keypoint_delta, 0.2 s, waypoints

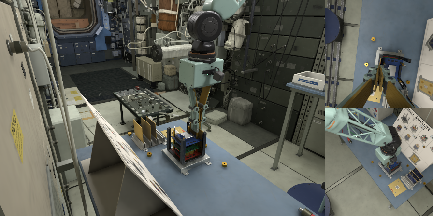R 121 380 677, -1 100 0, -87 0 -50, 1. Camera 1327, -1 42 91, 100 1 0

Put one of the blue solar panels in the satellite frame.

R500502500509500505491500495
